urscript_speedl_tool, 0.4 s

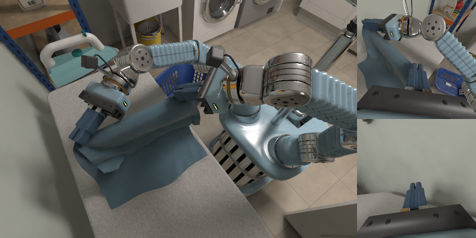R -216 359 172, -45 13 -88, -89 4 46, 2. L -1 357 285, -79 52 32, 39 2 92, 2. Camera 1424, -2 86 51, 100 2 0

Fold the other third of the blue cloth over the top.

speedl(in_tool([0.002, -0.110, 0.063, 0.00, 0.00, 0.00]), a=5) # right
rq_move(248) # right
speedl(in_tool([-0.052, -0.067, -0.088, 0.00, 0.00, 0.00]), a=5) # left
rq_move(255) # left
